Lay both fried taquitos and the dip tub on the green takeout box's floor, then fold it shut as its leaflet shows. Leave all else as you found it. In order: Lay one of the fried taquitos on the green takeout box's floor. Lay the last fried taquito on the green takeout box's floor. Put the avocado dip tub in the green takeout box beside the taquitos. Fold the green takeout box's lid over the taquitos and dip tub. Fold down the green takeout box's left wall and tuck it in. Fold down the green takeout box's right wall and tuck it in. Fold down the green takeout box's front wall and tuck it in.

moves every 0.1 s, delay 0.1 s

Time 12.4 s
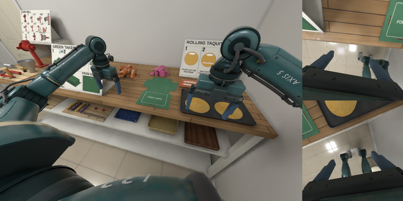C540 R546568312500600500592500460110e601544270 L444577361501600500592499461110e396554312

hold
R500498500 L500498500
R500494500e500494500 L500494500e500494500
R500488500e500487500 L500488500e500487500
R500482500e500482500 L500482500e500481500
R500477500e500478500 L500477500e500479500
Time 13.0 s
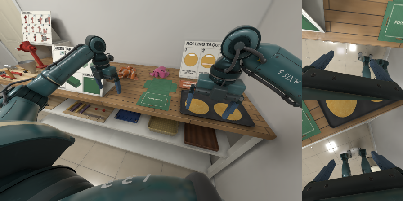C540 R546568312500600500592500460110e601545271 L444577361501600500592499461110e396555312

R500473500e499475501 L500473500e501477501
R500473500e499475500 L500473500e501477501
R500477500e500478500 L500477500e500478500
R500479500e500479500 L500479500e500479500
R500481500e500480500 L500481500e500480500
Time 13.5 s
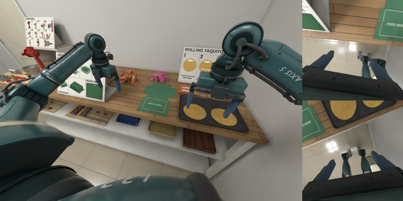C540 R546566312500600500592501460110e600543271 L444575361501600500592499461110e396554313

R500480500e500480500 L500480500e500480500
R500481500e500480500 L500481500e500480500
R500480500e500480500 L500480500e500480500
R500481500e500481500 L500481500e500481500
R500481500e500481500 L500481500e500481500
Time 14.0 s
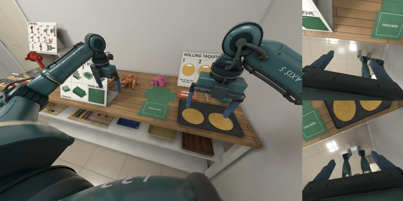C540 R546566312500600500592500460110e600544271 L444575361501600500592499461110e396555313

R500481500e500481500 L500481500e500481500
R500481500e500481500 L500481500e500481500
R500482500e500482500 L500482500e500482499
R500480500e500480500 L500480500e500480499
R500480500e501479499 L500480500e499478499
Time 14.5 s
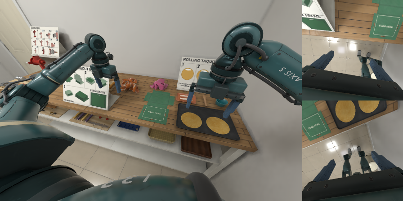C540 R546567312500600500592500460110e600544271 L444576361501600500592499461110e396555313

R500483500e501481499 L500483500e498479498
R500490500e501487499 L500489500e498485498
R500496500
hold
hold
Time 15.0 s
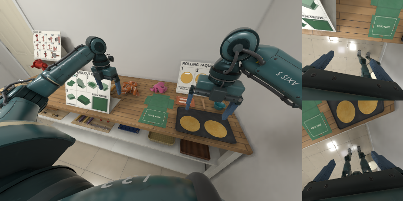C540 R546569312500600500592500460110e601544270 L444578361501600500592499461110e396554312

hold
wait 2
B500501499
B499503497
B498506494
B497509492
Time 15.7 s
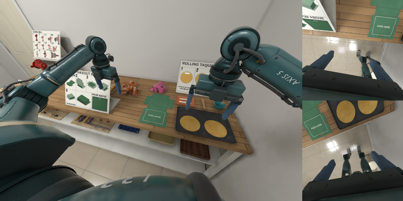C540 R546568312499600500592501460110e600544270 L444578361501600500592499461110e396554313

L499500500 B497511489
B497514487
B496516485
B495518483
B495520480
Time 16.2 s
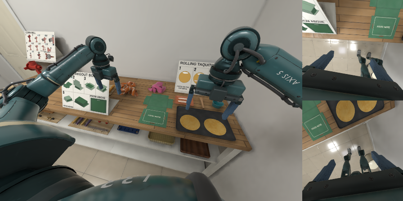C540 R546568312499600500592501460110e600544270 L444578361501600500592499461110e395554313

B494523478
B494525477
B493527475
B493529473
B492530471
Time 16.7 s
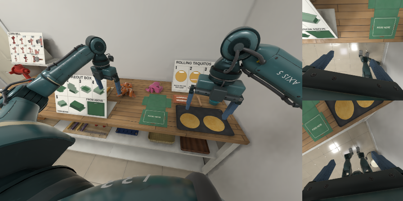C540 R546568312500600500592501460110e600544270 L444578361501600500592499461110e395554313

B492532469
B492534468
B492535466
B491536465
B491538464
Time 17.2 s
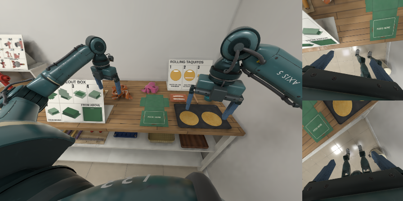C540 R546568312500600500592501460110e600544269 L444578361501600500592499461110e395554314

B490539464
B490539463
B490540462
B491541461
B491541461
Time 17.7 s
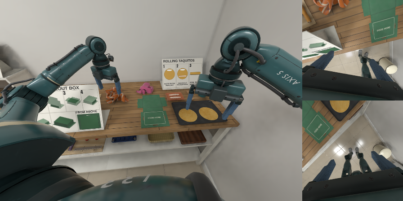C540 R546568312499600500592501460110e599544269 L444577361501600500592499461110e395554314

B490541460
B490542460
B490542461
B490541461
B490541461
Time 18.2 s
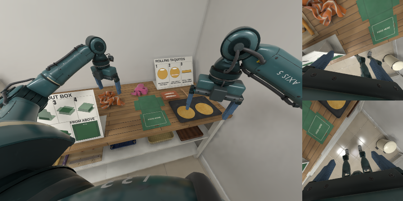C540 R546568312500600500592501460110e599544269 L444577361501600500592499461110e395554314

B490541461
B490540462
B491539463
B491538464
B491536465
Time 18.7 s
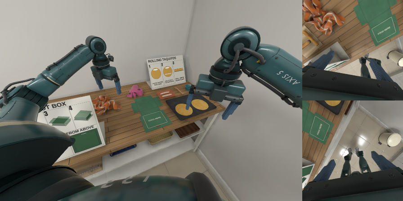C540 R546568312500600500592501460110e601544271 L444578361501600500592499461110e396554312

B491535467
B492534468
B492533469
B492531470
B493529472
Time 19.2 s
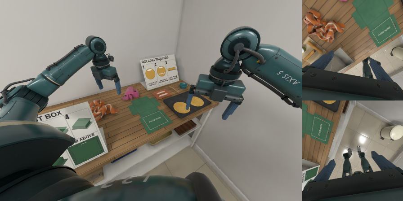C540 R546568312500600500592500460110e600544269 L444578361501600500592499461110e395554313

B493527474
B493525476
B494523478
B495521480
B495519482
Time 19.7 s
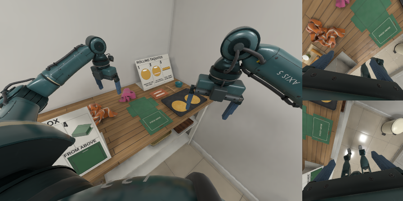C540 R546568312500600500592500460110e600544270 L444577361501600500592499461110e396554313

B496517484
B496514487
B497511489
B497509491
B498507493
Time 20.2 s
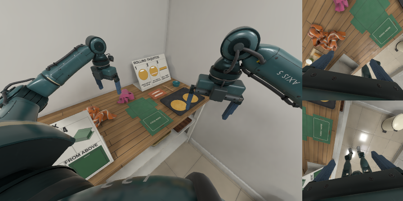C540 R546568312500600500592500460110e601544270 L444578361501600500592499461110e396554313

B499504496
hold
hold
hold
hold
